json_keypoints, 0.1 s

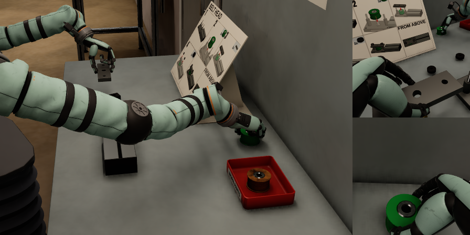R 729 -234 25, 46 34 -82, 60 -80 0, 32, tips 13 8 105, 13 68 106, 5 37 62. L 510 218 119, -24 -53 -81, -91 42 0, 21, tips 13 -16 104, 13 -63 105, 5 -37 53. Base. Camera -78 -1032 664, 50 73 -47, 82 -57 0
{"right": {"points": [674.3, -274.9, 123.1, 713.8, -213.0, 24.7, 745.1, -254.2, 25.0], "thumb": [12.6, 8.2, 104.7], "index": [12.7, 68.4, 105.5], "middle": [5.3, 36.5, 62.4]}, "left": {"points": [539.6, 281.0, 216.4, 491.6, 226.5, 118.7, 528.8, 209.3, 118.6], "thumb": [12.9, -16.4, 104.3], "index": [13.2, -62.6, 105.1], "middle": [5.1, -37.3, 53.1]}, "base": [0.0, 0.0, 0.000]}

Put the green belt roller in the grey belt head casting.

{"right": {"points": [674.1, -274.9, 122.3, 718.1, -219.0, 23.9, 740.4, -248.4, 24.1], "thumb": [13.7, 15.2, 104.7], "index": [13.7, 59.4, 104.5], "middle": [5.3, 36.5, 61.4]}, "left": {"points": [539.8, 281.3, 216.8, 498.7, 223.6, 119.0, 522.1, 212.8, 119.0], "thumb": [15.4, -42.4, 96.3], "index": [16.2, -37.5, 97.1], "middle": [5.1, -37.4, 53.1]}, "base": [-0.1, 0.0, 0.000]}
